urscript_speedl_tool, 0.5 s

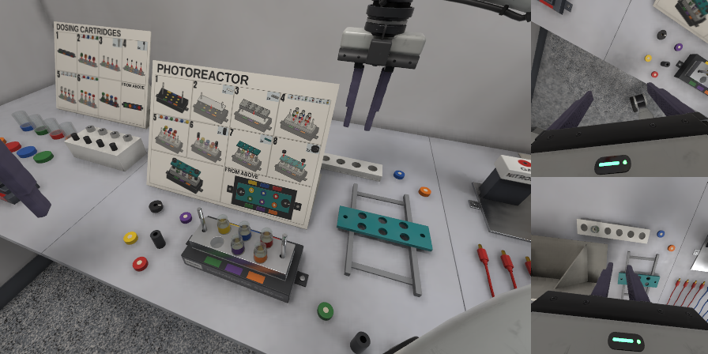R 195 265 461, -2 100 -6, 93 0 -36, 31. L -383 263 207, 0 100 0, 96 0 28, 128. Base. Head -25 43. Camera 449, 0 68 74, 100 0 0

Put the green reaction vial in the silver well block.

speedl(in_tool([0.121, -0.162, 0.150, 0.01, 0.07, -0.02]), a=5) # right
rq_move(193) # right
speedl(in_tool([0.000, 0.000, 0.000, 0.00, 0.00, 0.00]), a=5) # left
rq_move(0) # left
set_base([0.000, 0.000, 0.000])
set_head([0.00, 0.00])
